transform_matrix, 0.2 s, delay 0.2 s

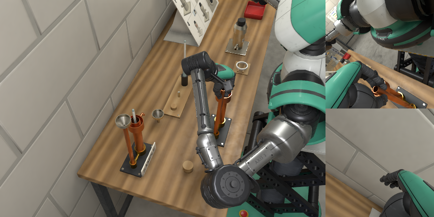R 565 -237 372, 0 0 -100, 100 0 0, 96, tips 15 -12 123, 21 106 124, 4 106 125, -13 107 122, -28 104 102. L 276 120 253, -2 -4 -100, 50 86 -5, 6, tips 15 -35 124, 24 -56 126, 6 -57 125, -10 -43 56, -22 -42 51. Camera 185 830 1009, 26 -59 -76, -94 -35 -5
right matrix: 0.000 1.000 -0.001 0.565 1.000 0.000 0.000 -0.237 0.000 -0.001 -1.000 0.372; gripper: 0.096; thumb: 0.015 -0.012 0.123; index: 0.021 0.106 0.124; middle: 0.004 0.106 0.125; ring: -0.013 0.107 0.122; little: -0.028 0.104 0.102
left matrix: -0.865 0.501 -0.021 0.276 0.501 0.864 -0.041 0.120 -0.003 -0.046 -0.999 0.253; gripper: 0.006; thumb: 0.015 -0.035 0.124; index: 0.024 -0.056 0.126; middle: 0.006 -0.057 0.125; ring: -0.010 -0.043 0.056; little: -0.022 -0.042 0.051

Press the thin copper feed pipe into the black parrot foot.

right matrix: -0.001 1.000 -0.001 0.564 1.000 0.001 0.000 -0.237 0.000 -0.001 -1.000 0.372
left matrix: -0.865 0.501 -0.020 0.271 0.501 0.864 -0.041 0.120 -0.003 -0.046 -0.999 0.250; gripper: 0.000; thumb: 0.014 -0.046 0.121; index: 0.022 -0.050 0.123; middle: 0.006 -0.052 0.122; ring: -0.011 -0.042 0.056
